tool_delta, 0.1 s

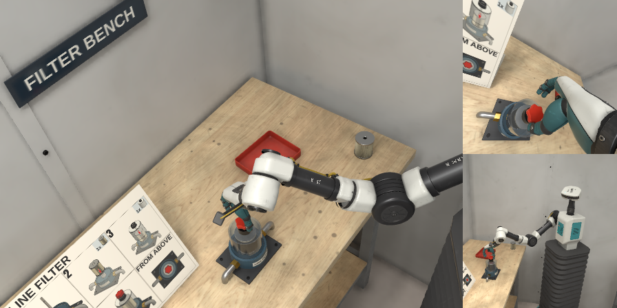R -111 1089 734, 0 100 -1, -54 1 84, 66, tips 13 3 124, 24 84 125, 7 84 125, -10 40 66, -21 39 60. Base. Camera 1254, -9 75 65, 99 12 0

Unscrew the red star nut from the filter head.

R501501500500500500484t499509500i500500500m500500500r500500499l500500499 B500500500
